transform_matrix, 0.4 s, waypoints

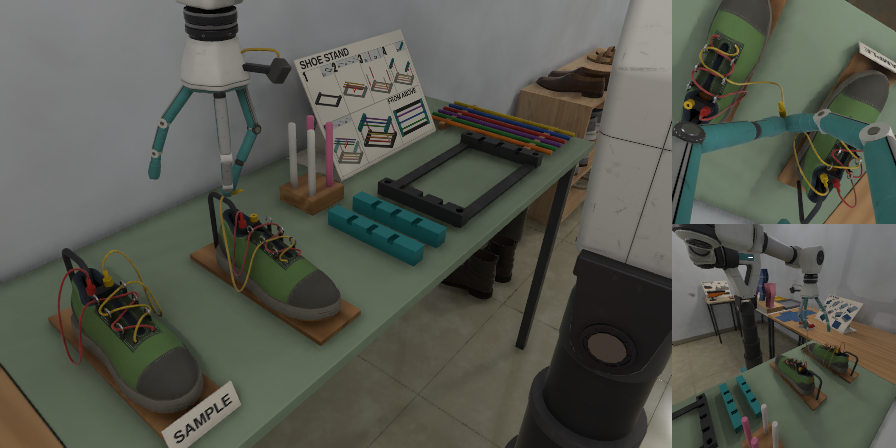R 497 67 1064, 4 1 -100, 12 99 1, 65, tips 0 -4 199, 5 3 199, -93 53 196. Camera -10 487 1419, 51 -67 -54, -80 -61 1
matrix: -0.992 0.121 0.037 0.497 0.122 0.993 0.007 0.067 -0.036 0.011 -0.999 1.064; gripper: 0.065; thumb: 0.000 -0.004 0.199; index: 0.005 0.003 0.199; middle: -0.093 0.053 0.196

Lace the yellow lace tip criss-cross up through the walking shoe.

matrix: -0.979 -0.172 0.110 0.512 -0.169 0.985 0.041 0.055 -0.115 0.022 -0.993 1.034; gripper: 0.064; thumb: 0.000 0.003 0.197; index: -0.002 -0.007 0.195; middle: -0.092 0.053 0.195
